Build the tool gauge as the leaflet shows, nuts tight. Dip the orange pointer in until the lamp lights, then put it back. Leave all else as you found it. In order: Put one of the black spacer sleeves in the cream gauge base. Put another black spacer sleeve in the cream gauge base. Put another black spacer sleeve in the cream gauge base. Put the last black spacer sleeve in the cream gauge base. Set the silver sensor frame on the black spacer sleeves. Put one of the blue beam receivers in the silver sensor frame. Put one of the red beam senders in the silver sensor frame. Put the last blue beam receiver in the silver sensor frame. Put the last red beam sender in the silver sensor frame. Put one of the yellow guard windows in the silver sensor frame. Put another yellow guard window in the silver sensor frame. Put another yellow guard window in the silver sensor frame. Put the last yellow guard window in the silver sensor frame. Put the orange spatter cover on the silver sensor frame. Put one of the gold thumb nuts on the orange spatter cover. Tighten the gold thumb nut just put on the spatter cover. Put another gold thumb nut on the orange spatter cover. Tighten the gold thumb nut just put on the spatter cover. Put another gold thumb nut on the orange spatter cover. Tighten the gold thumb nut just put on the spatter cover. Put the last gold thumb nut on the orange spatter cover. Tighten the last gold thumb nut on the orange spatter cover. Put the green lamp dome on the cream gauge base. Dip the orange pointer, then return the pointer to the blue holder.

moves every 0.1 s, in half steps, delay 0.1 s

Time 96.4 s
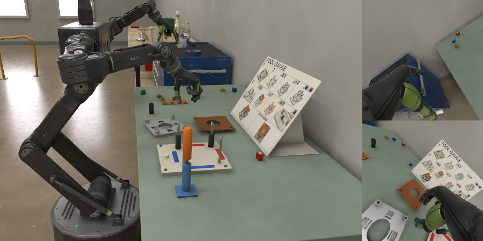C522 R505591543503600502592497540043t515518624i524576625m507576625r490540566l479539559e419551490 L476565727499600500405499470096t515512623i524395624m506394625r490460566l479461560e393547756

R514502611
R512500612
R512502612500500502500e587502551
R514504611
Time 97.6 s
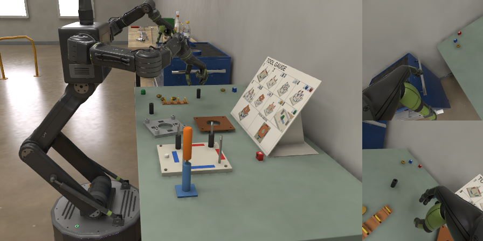C522 R516594617500600500592500540043t515518624i524576625m507576625r490540566l479539559e470555533 L476564728499600500405499469096t515512623i524395624m506394625r490460566l479461560e393548756

R515508605
R512510601500500500500
R511514592e511500594
R510516575e504502577
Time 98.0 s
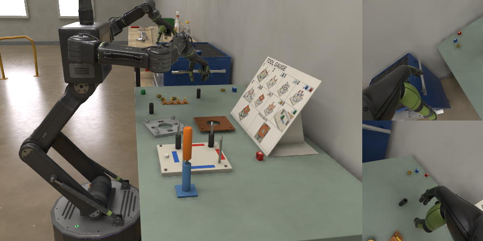C522 R520596641500600499592500540043t515518624i524576625m507576625r490540566l479539559e477556556 L476564728499600500405499469096t515512623i524395624m506394625r490460566l479461560e393548756

R508522545e501506551
R503528518e498516523
R500516500e499512506
hold
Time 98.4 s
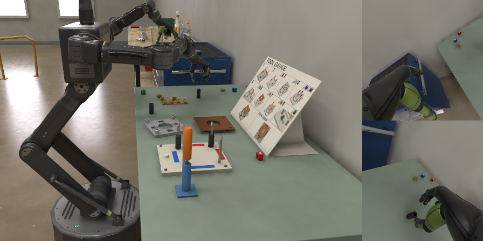C522 R522601653500600499592500540043t515518624i524576625m507576625r490540566l479539559e478558568 L476564728499600500405499469096t515512623i524395624m506394625r490460566l479461560e393547756

R497500496
hold
hold
hold
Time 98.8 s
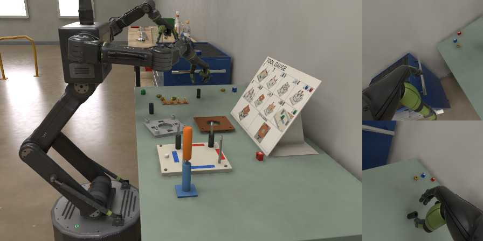C522 R521602652500600500592500540043t515518624i524576625m507576625r490540566l479539559e478558568 L476564728499600500405499469096t515512623i524395624m506394625r490460566l479461560e393548756

R499498496
R499498494
R499498494
hold
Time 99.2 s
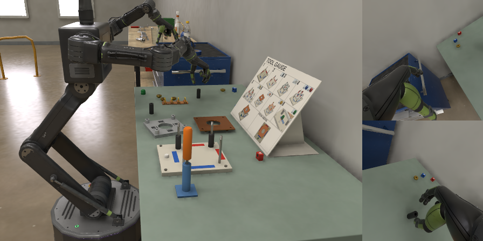C522 R522602652500600500592500540043t515518624i524576625m507576625r490540566l479539559e478558567 L476564728499600500405499469096t515512623i524395624m506394625r490460566l479461560e393548756

hold
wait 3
R497514494
R494530491
R496542491
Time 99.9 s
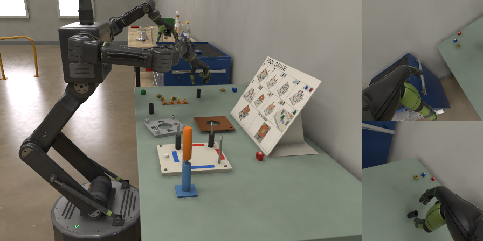C522 R521604652500600500592500540043t515518624i524576625m507576625r490540566l479539559e477559567 L476564728499600500405499469096t515512623i524395624m506394625r490460566l479461560e393548756

R497542492
R497534496
R498524498
R498512498
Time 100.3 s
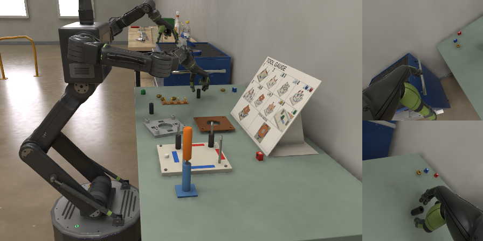C522 R521613651500600500592500540043t515518624i524576625m507576625r490540566l479539559e477564566 L476564728499600500405499469096t515512623i524395624m506394625r490460566l479461560e393548756

hold
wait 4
Rt500505500i500495500m500495500
hold
Rt500505500i500495500m500495500
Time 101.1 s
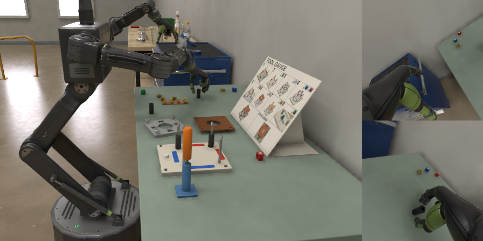C522 R521614651500600500592500540043t515518624i524575625m507576625r490540566l479539559e477565566 L476564728499600500405499469096t515512623i524395624m506394625r490460566l479461560e393548756

Rt500504500i500495500m500495500
Rt500504500i500495500m500495500
Rt499504500i500495500m500495500
Rt499504500i500495500m500494500
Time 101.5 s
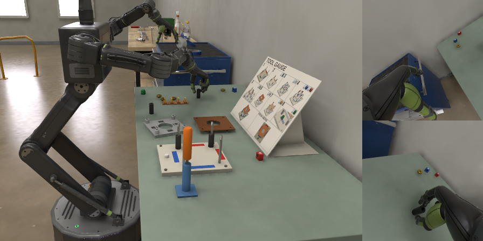C522 R521614651500600500592500540030t516524624i524569625m507569626r490540566l479539559e477565566 L476564728499600500405499469096t515512623i524395624m506394625r490460566l479461560e393548756

Rt500504500i500495500m500494500
Rt500505500i500494500m500494500
Rt500505500i500494500m500494500
Rt500505500i500494500m500494500
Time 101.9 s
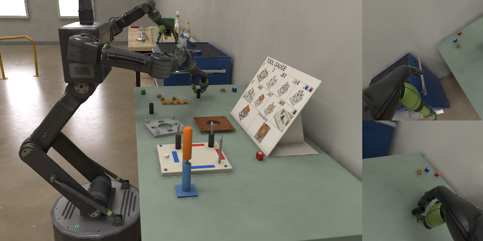C522 R521614651500600500592500540017t515529624i524561626m507561626r490540566l479539559e477565566 L476564728499600500405499469096t515512623i524395624m506394625r490460566l479461560e393548756

Rt500502499i499498499m500499499
Rt501509497i499497498m499497497r500500499l500500499
Rt502515495i498494497m499495496r500500497l500500498
Rt502518494i498492497m499492497l501500497
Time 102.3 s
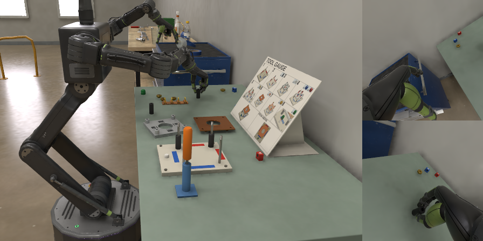C522 R521614651500600500592500540014t515530624i524559625m507559625r490540566l479539559e477565566 L476564728499600500405499469096t515512623i524395624m506394625r490460566l479461560e393548756

Ri498491497r500500497
Rt501516495r500500497l501501497
Rm500494497r500500497
Rr500500497l500500498
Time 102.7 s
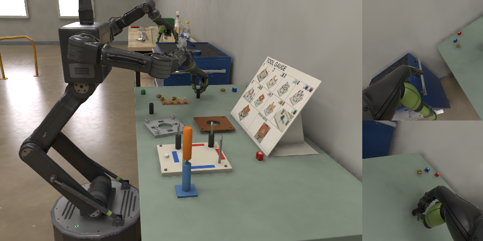C522 R521614651500600500592500540011t515532624i523560625m506557625r490540563l479539556e477565566 L476564728499600500405499469096t515512623i524395624m506394625r490460566l479461560e393548756

Rr500500497l500500498
hold
R501486496r500501497l500501498
R504466489
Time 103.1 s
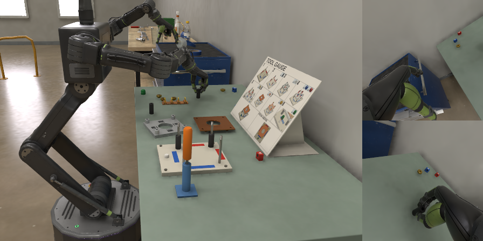C522 R521614651500600500592500540011t515532624i523559625m506558625r490540559l479540553e477565566 L476564728499600500405499469096t515512623i524395624m506394625r490460566l479461560e393548756

R515452471e505470481
R530448444500502500500r499501499l500501499
R541450421500504500500
R543452411500504500500
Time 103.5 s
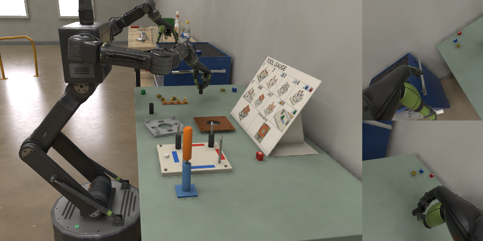C522 R524607646501600500592500540011t515532624i523559625m506558625r490541557l479541552e477560561 L476564728499600500405499469096t515512623i524395624m506394625r490460566l479461560e393548756

R544456409500504500500t500515495r500501499
R546460408500504500500
R548460408500504500500e492478455
R549460410e490478459
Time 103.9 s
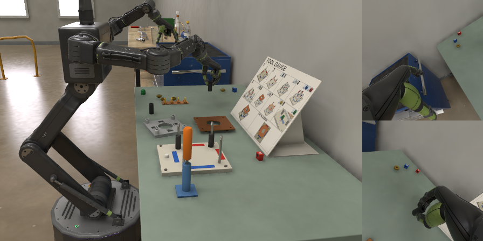C522 R534597627501600500593500537011t515532624i523559625m506558625r490542557l478541551e475556548 L476564728499600500405499469096t515512623i524395624m506394625r490460566l479461560e393548756

R548460408500504500500e489478461
R548464406500504500500
R547462404500504500500
R544464407500504500500
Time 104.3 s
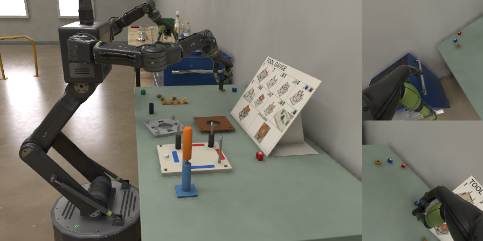C522 R546588605500600500594500534011t515532624i523559625m506558625r490542556l478541551e473552539 L476564728499600500405499469096t515512623i524395624m506394625r490460566l479461560e393547756

R539466416500504500500
R538468428
R528474444500502498500
R519482460
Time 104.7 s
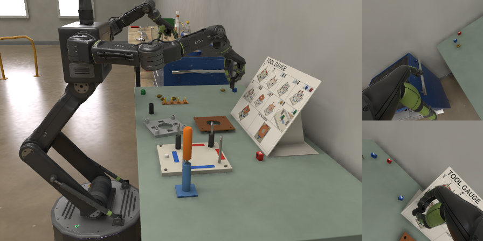C522 R556581586500600500595500532011t515532624i523559625m506558625r490542556l478541551e472549536 L476564728499600500405499469096t515512623i524395624m506394625r490460566l479461560e393547756

R510490476
R502494489
hold
hold
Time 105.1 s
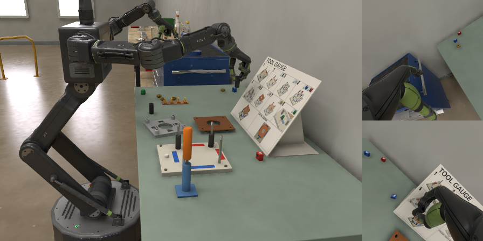C522 R559579581500600500595500532011t515532624i523559625m506558625r490542556l478541551e472548536 L476564728499600500405499469096t515512623i524395624m506394625r490460566l479461560e393547756

hold
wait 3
B501497496
B502490485
B504479469
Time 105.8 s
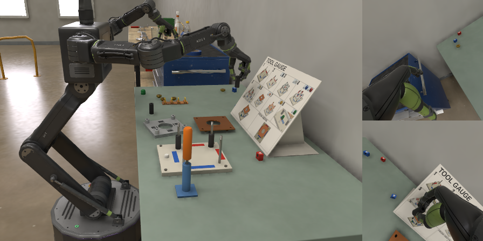C522 R558579581501600500595500531011t515532624i523559625m506558625r490542556l478541551e471548535 L477564728499600500405499469096t515512623i524395624m506394625r490460566l479461560e393547755

B506469454
B508461443
B509455435
B508453433
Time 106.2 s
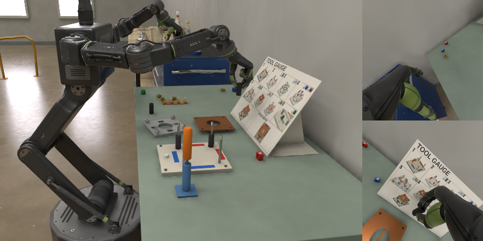C522 R555579545500600499598500519011t515532624i523559625m506558625r490542556l478541551e462548512 L493564702499600500402499482096t515512623i524395624m506394625r490460566l479461560e414547741

R495494505500500500500 B508454434
B507458438
B506465448
B505473461
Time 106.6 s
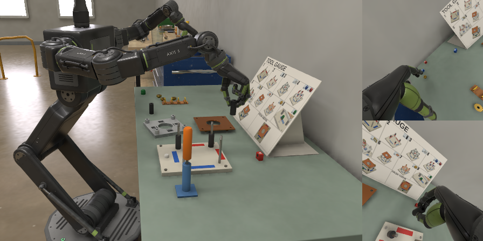C522 R540579493500600500600500499011t515532624i523559625m506558625r490542556l478541551e443548479 L511564659499600501400499502096t515512623i524395624m506394625r490460566l479461560e440547713

B504484476
hold
R502496510
hold
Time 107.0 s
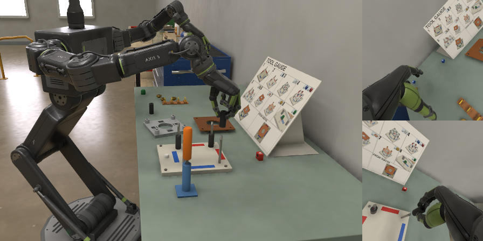C522 R531579472500600500600500490011t515532624i523559625m506558625r490542556l478541551e433548467 L515564640500600501401499510096t515512623i524395624m506394625r490460566l479461560e450547700

hold
hold
hold
hold
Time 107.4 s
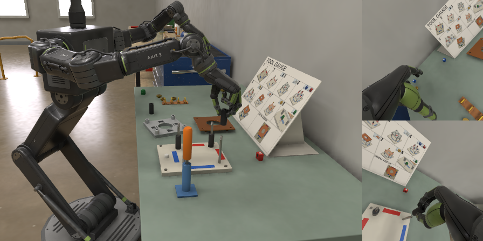C522 R531579474500600499600500491011t515532624i523559625m506558625r490542556l478541551e434548468 L515564643499600500400499510096t515512623i524395624m506394625r490460566l479461560e450547701

hold
hold
hold
hold
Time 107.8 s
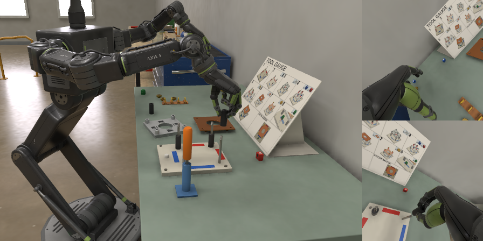C522 R531579474500600500600500491011t515532624i523559625m506558625r490542556l478541551e434548468 L515564642499600500400499510096t515512623i524395624m506394625r490460566l479461560e450547701

hold
hold
hold
R490500492503500495500
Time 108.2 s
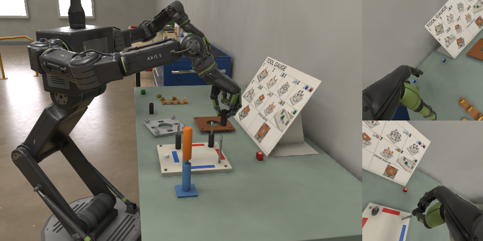C522 R531579474500600500600500491011t515532624i523559625m506558625r490542556l478541551e434548468 L515564642499600500400499510096t515512623i524395624m506394625r490460566l479461560e450547701

R483502487504500491500
R486506488
R493510495
R498520500
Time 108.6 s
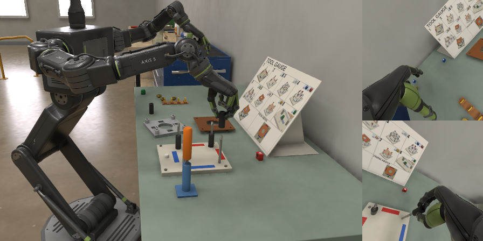C522 R530580472504600501599496491011t515532624i523559625m506558625r490542556l478541551e430550465 L515564642499600500400499510096t515512623i524395624m506394625r490460566l479461560e450547701

R498534500
R498552498
R498568498
R498574498
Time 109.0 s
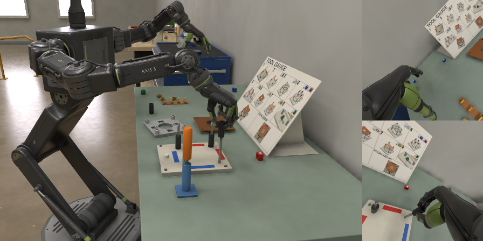C522 R530590472504600501599497491011t515532624i523559625m506558625r490542556l478541551e430554464 L515564642499600500400499510096t515512623i524395624m506394625r490460566l479461560e450547701

R498574498
R496566499
R496552499e500520502
R498538498e500510502
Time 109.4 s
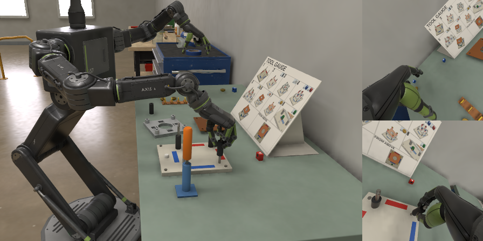C522 R530605472504600501600496491011t514533624i523559625m506558625r490542556l478541551e429562464 L515564642499600500400499510096t515512623i524395624m506394625r490460566l479461560e450547701

R498526500
R498512500
hold
Rt500515496i499490497m500494498r500501499
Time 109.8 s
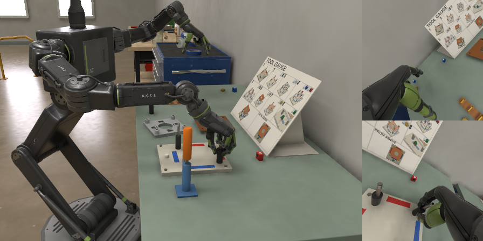C522 R530610472504600501599496491011t514532624i523559625m506558625r490542556l478541551e428564465 L515564642499600500400499510096t515512623i524395624m506394625r490460566l479461560e450547701

hold
hold
hold
hold
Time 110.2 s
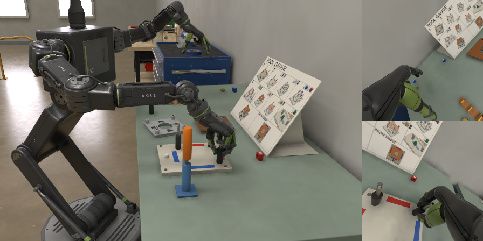C522 R530610472504600501599496491011t513532624i524558625m506559626r490543556l478541551e428564465 L515564642499600500400499510096t515512623i524395624m506394625r490460566l479461560e450547701

Rt503515495m499493497
hold
hold
Rt501508498i499495498m500496498
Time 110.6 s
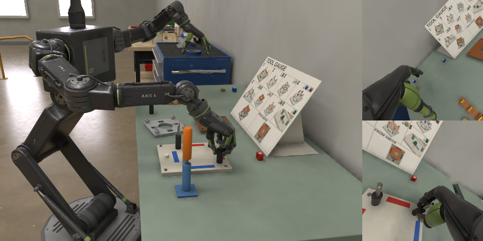C522 R530610472504600501599496491011t513533624i525558625m506558626r490543556l478541551e429564465 L515564642499600500400499510096t515512623i524395624m506394625r490460566l479461560e450547701

R498496500t499500500i500499500m501500500
R498494500t499498500i500502500m501503500
R498490500t500496500i500504500m500505500
R496472499t501490500i500512500m500512500r500499502l500499502
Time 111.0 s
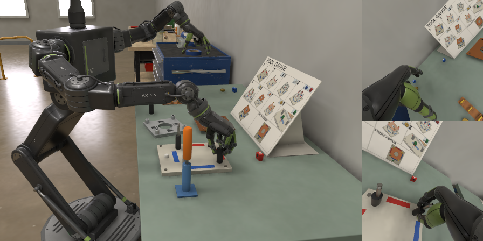C522 R530610473504600501599496491015t512530624i525560626m507560626r490543556l478541551e429564465 L515564642499600500400499510096t515512623i524395624m506394625r490460566l479461560e450547701

R496450499t502486500i499516500m500516500r500496503l501497503
R498428498t502490500i499512500m500512500r500499505l500498505
R495416505t501496500r500499503
R477430533500498500500m500501500r500501505l500500503
